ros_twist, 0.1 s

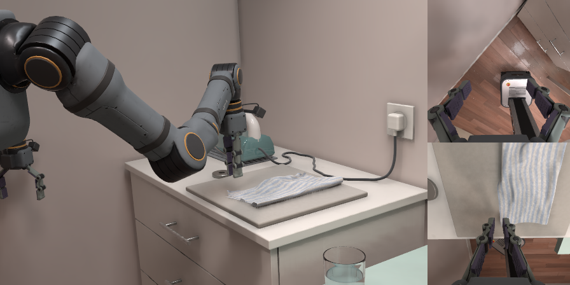R 536 -398 925, 2 -3 -100, -73 -68 0, 17. L 532 216 833, 0 0 -100, 0 -100 0, 106. Camera -759 -712 1312, 94 26 -23, 25 -96 -7

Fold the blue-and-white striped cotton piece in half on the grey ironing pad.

right_twist: {linear: {x: 0.000, y: 0.000, z: 0.000}, angular: {x: 0.00, y: 0.00, z: 0.00}}
right_gripper: {position: 0.016}
left_twist: {linear: {x: 0.000, y: 0.000, z: 0.000}, angular: {x: 0.00, y: 0.00, z: 0.00}}
left_gripper: {position: 0.106}
